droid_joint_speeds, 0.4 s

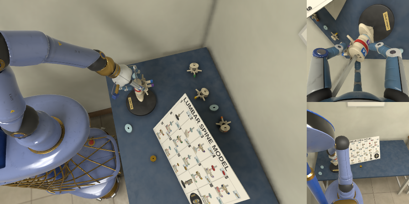R joints 4 15 29 134 -74 18 -30, 474 124 200, 48 0 -87, -46 85 -25, 61, tips 0 -39 146, 33 19 146, -34 19 146. Torso joints 512. Base. Camera 457 -347 1001, 8 41 -91, 97 -25 -3

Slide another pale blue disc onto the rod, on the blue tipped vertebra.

[0.10, -0.09, 0.10, -0.02, 0.32, 0.03, -0.30, 0.56, 0.000, 0.000, 0.000, -0.004, -0.003, 0.000, 0.003, -0.001, 0.000, 0.000, 0.000, 0.000, 0.000]
